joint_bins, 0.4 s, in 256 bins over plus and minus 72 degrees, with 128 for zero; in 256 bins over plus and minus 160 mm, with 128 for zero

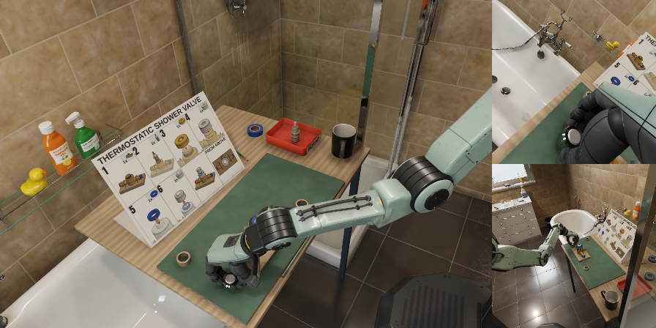R joints -43 37 60 -26 -71 46, 660 439 863, 0 0 -100, 100 -1 0, 33, tips 19 28 149, 31 80 150, 8 81 150, -13 50 69. Torso joints 669. Camera 342 872 1691, 36 -67 -65, -91 -41 -9

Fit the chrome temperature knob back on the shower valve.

128 129 138 129 118 123 40 129 129 128 128 128 128 128 128 128 128 129 127 128
